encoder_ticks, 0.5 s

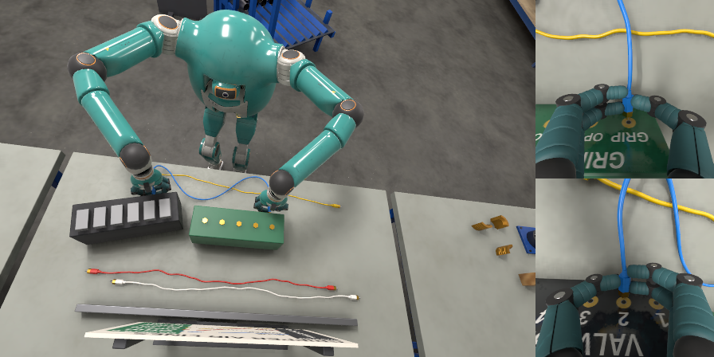R joints 116 51 -91 78 103 -78 -67, 592 -134 40, 3 1 -100, -47 88 0, 7, tips 0 -13 128, 12 10 130, -12 12 130. L joints 120 69 -103 87 110 -76 -48, 557 269 46, -3 0 -100, -7 100 0, 5, tips 0 16 131, 12 -4 132, -12 -7 132. Torso joints 417. Base. Camera 899 176 924, -46 7 -88, -17 97 17
3366,2625,1010,2936,3216,1161,1281,7,0,-13,128,12,10,130,-12,12,130,3415,2833,879,3039,3294,1188,1506,5,0,16,131,12,-4,132,-12,-7,132,417,0,0,2048

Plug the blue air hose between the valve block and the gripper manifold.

3360,2579,1017,2850,3219,1149,1242,0,0,4,117,12,-5,121,-12,-4,121,3399,2799,889,2960,3302,1175,1464,0,0,-6,115,12,14,119,-12,13,119,417,0,0,2048
